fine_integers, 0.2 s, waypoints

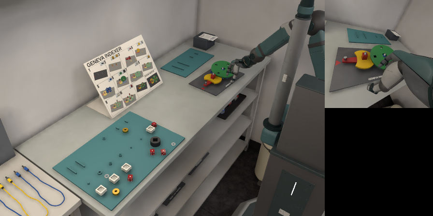R 231 543 71, -23 23 -95, 69 73 1, 42, tips 15 8 124, 15 86 125, 6 44 74. Base. Camera -1142 -101 960, 62 51 -60, 63 -77 -1
23094,54344,7050,-10477,-26320,-1863,4166,1528,796,12431,1473,8569,12537,646,4354,7404,0,0,0

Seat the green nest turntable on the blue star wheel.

22798,54136,5012,-10440,-26298,-1765,4130,1519,740,12433,1468,8558,12539,648,4355,7416,3,0,0
